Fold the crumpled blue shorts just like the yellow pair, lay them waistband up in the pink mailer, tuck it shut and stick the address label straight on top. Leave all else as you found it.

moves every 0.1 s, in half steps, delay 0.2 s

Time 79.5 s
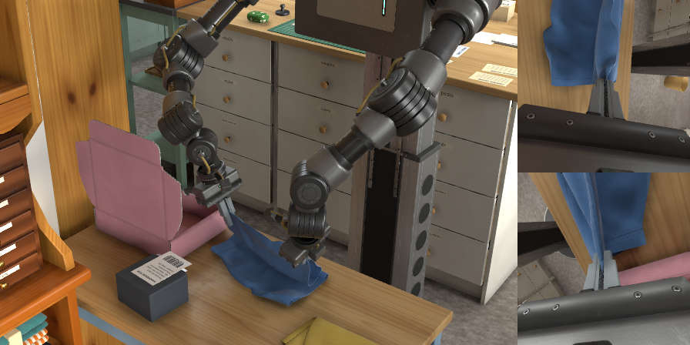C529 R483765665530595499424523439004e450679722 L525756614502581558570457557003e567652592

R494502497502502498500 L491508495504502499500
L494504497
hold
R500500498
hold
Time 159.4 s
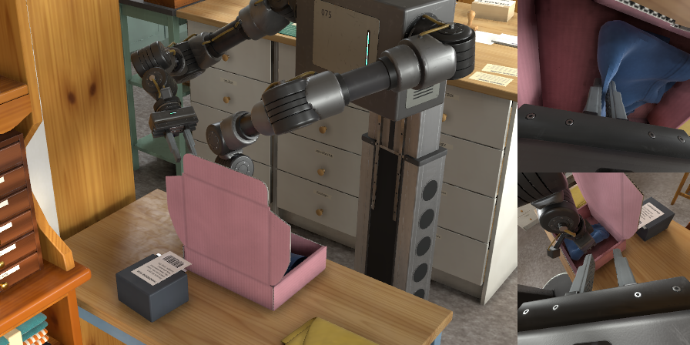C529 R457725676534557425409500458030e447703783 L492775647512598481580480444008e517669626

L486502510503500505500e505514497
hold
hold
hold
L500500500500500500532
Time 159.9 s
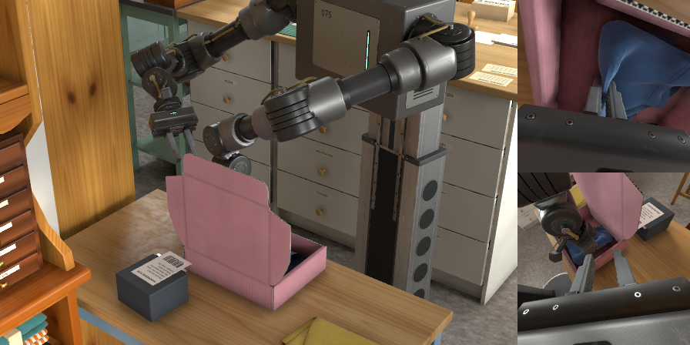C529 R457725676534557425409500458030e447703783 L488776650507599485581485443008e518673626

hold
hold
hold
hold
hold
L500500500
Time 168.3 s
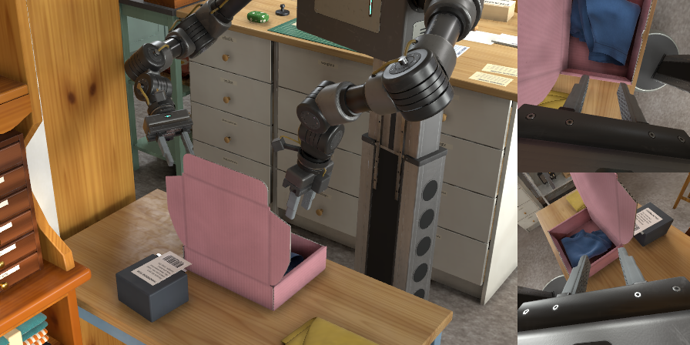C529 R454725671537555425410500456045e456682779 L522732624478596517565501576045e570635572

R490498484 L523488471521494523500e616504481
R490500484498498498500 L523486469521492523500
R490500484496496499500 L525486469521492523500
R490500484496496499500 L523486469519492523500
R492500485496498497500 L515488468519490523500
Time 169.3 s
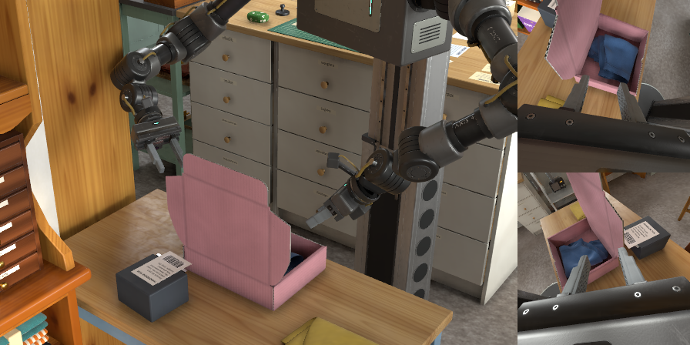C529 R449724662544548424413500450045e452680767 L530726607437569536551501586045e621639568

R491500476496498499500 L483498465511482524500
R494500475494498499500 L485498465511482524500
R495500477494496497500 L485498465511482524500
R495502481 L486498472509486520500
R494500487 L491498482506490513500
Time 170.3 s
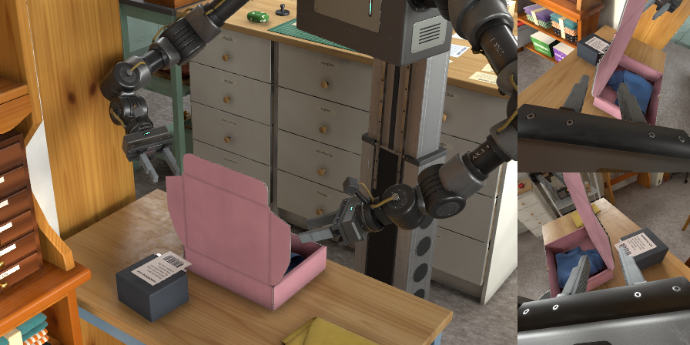C529 R447725653548542423415500447045e450678754 L523725595414542527530500595045e627649572

Le507508505
Le520518513
Le528524518
Le528526518
Le525528520
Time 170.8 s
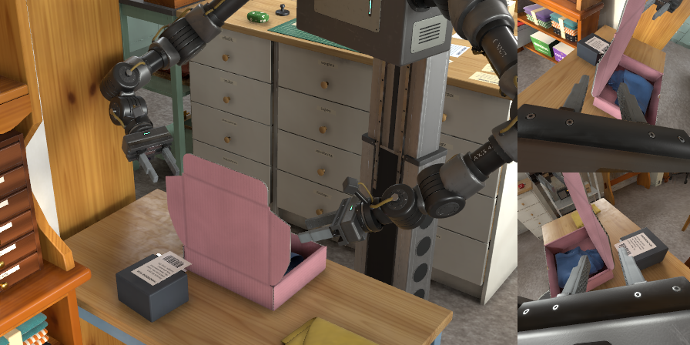C529 R447725653548542423415500447045e450677754 L523725595414543528530500595045e629650573

Le523530522
Le521528521
Le519530523
Le518532525
Le518534527
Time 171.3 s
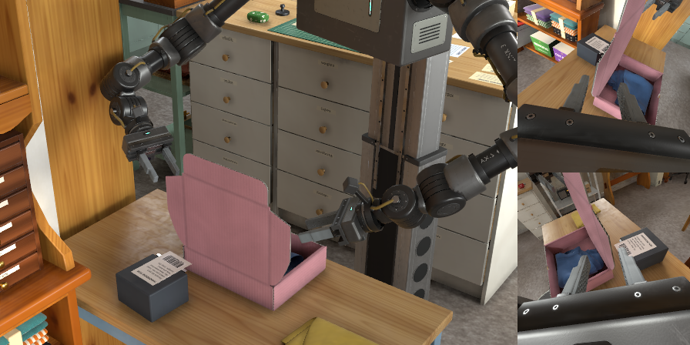C529 R447725653548542423415500447045e450678754 L523725595414543527530500595045e636658579

Le516536529
Le514538530
Le511540534
Le509542536
Le506544539
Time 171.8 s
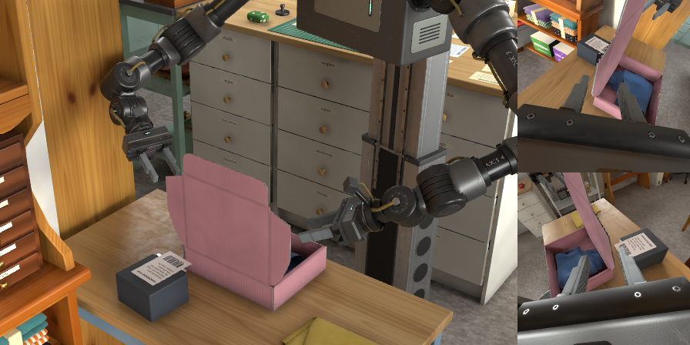C529 R447725653548542423415500447045e450678754 L523725595414543528530500595045e640667586

Le502548541
Le497548544
Le493550545
Le487550549
Le480552550
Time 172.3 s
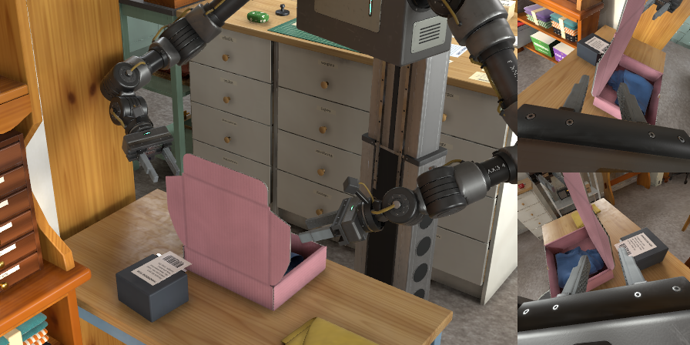C529 R447725653548542423415500447045e450678754 L524725595414543527530500595045e641679597

Le474550549
Le468548550
Le465544547
Le473530532
L500500500500500500500
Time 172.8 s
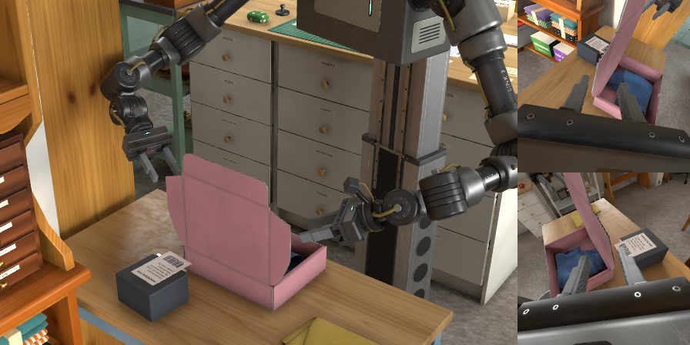C529 R447725653548542423415500447045e450678754 L524725595414542527530500595045e635692609

hold
hold
hold
R505502495 L494502501
R508506487 L487506504
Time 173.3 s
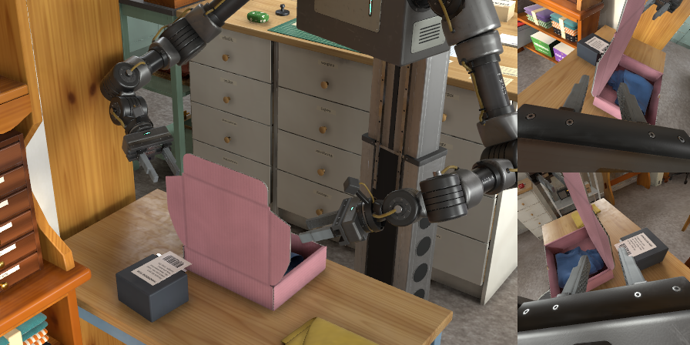C529 R447725653548542423415500447045e450678754 L524725595414542527530500595045e632696613

R513510482 L479510505
R513512478 L473512506
R516514476 L471512506
R516512474 L472512508500502500500
R518512474500502500500 L472514508
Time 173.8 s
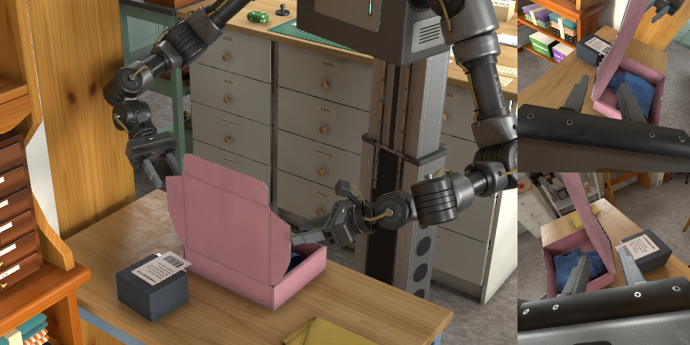C529 R450727649548542423415500447045e451679751 L519727596414542527530500595045e628697614

R516514474 L475514506
R513512480 L479510505
R508508485 L485508504
hold
R502502498 L498500502
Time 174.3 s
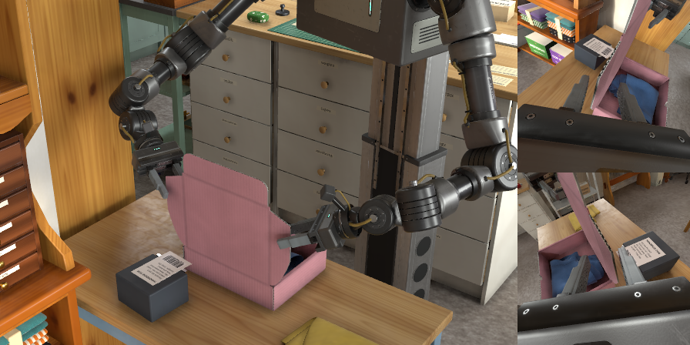C529 R454730643548542423415500447045e453681745 L513730597414542528531500595045e622699614

hold
hold
R500500502500500500464 L500500500500500500463
R502500502 L502500502
R504500503
R504498503 L501498504
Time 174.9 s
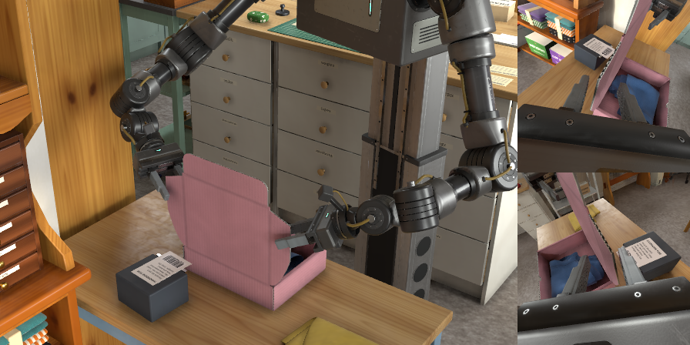C529 R454731643548542423415500447045e454681745 L512731597414542528531500595045e621699614

R504498503 L501498504
R504500503 L501500504
L501500504
R504500501 L501500504
R504500501
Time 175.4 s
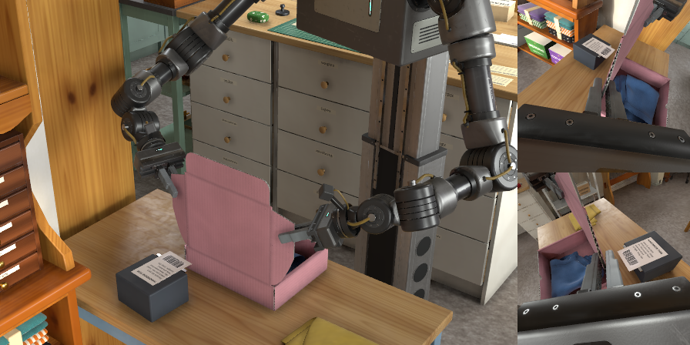C529 R455731644548542423415500447009e454681746 L512731598414542528531500595008e622699614

L500500502500500500496
L500500502500500500497
hold
L500500498500498500506
R500500500 L500500500500500500500
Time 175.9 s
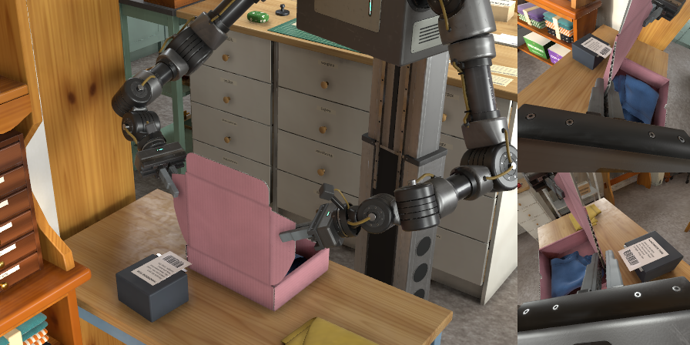C529 R455731644548542423415500447008e454682746 L512731599414542529532500595003e622699614

hold
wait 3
L500500502500500500497
Le510492487
Le523478469
L501500496500500500505e529468458
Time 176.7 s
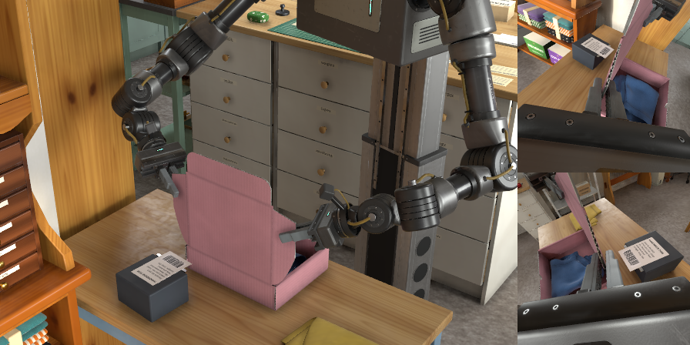C529 R455731644548542423415500447009e454682746 L512731599414542529532500595009e622699614

Le527464456
Le525462455
Le520460459
Le516460460
Le512460459
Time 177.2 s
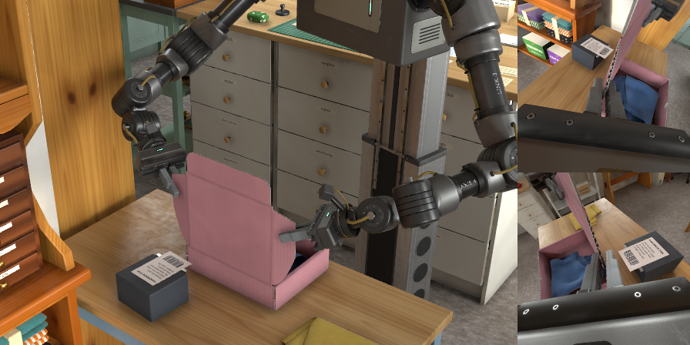C529 R455731644548542423415500447009e454682746 L512731599414542530532500595008e628691604

R500500500500502500500 L500500500500498500500e509466465
R500500500500506500500 L500500502500492500500e510484487
R502500500500512500500 L501500504500488500500e515502508
R504500503500518500500 L501500506500482500500
R504500503500522500500 L499500506500478500500
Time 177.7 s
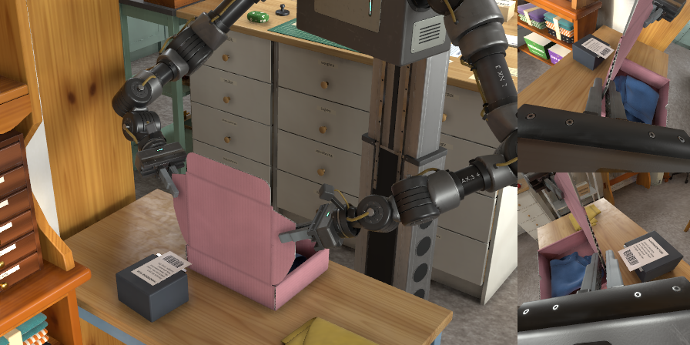C529 R455731644547542423415500448009e455682747 L512731599414542529531500595008e631683595

R504500501500524500500 L499500508500476500500
R506500501500524500500 L499502508500476500500
R506500501500524500500 L497502508500478500500
R508500499498524500500 L497502508500478500500
R507500497498524500500 L497500508500476500500
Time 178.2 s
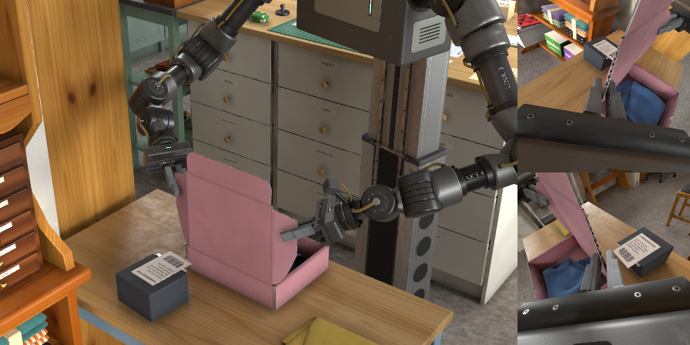C529 R456731644532543415406500465010e462690757 L513731600410542511512500599008e636687603

R507500497498524498500 L497500508500476500500
R509500497500524498500 L497500508500476500500
R508500499500524500500 L497500506500476500500
R508500499500524500500 L497500506500476502500
R509498497500524500500 L497500506500476502500
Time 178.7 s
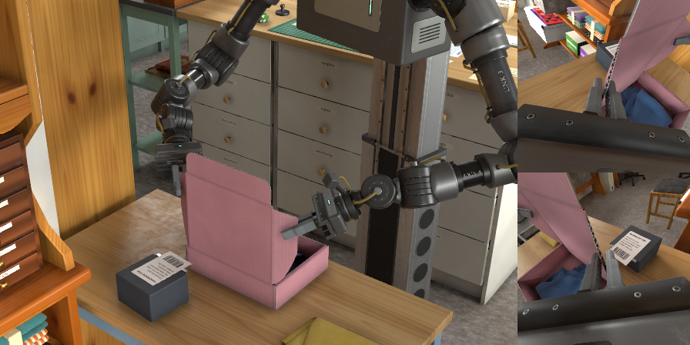C529 R457731645513543410401500486009e472697764 L513731601410543492491500600008e638693612

R509498497498524500500 L497500506500476500500
R509498497498524500500 L497500506500476500500
R507500497500522500500 L497500506500476500500
R507500497500522502500 L497500506498476500500
R507500497500524502500 L495502507498476500500
